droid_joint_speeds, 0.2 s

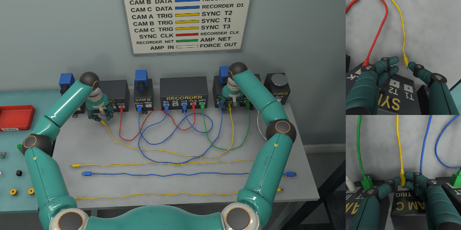R joints 112 61 -78 60 94 -84 -66, 675 -306 829, 8 0 -100, -1 100 0, 6, tips 0 -13 145, 12 10 146, -12 10 146. L joints 103 58 -59 71 84 -97 -31, 633 248 831, 0 0 -100, -39 92 0, 19, tips 0 19 146, 12 -17 147, -12 -17 147. Torso joints 350. Base. Camera -140 -69 1913, 58 1 -81, -2 -100 -3

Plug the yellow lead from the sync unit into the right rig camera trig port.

[0.00, 0.00, 0.00, 0.00, 0.00, 0.00, 0.00, 1.00, 0.000, 0.000, 0.000, 0.000, 0.000, 0.000, 0.000, 0.000, 0.000, -0.04, 0.00, 0.04, -0.07, -0.03, 0.01, 0.57, 0.85, 0.000, 0.000, 0.000, 0.000, 0.000, 0.000, 0.000, 0.000, 0.000, 0.000, 0.000, 0.000, 0.00]
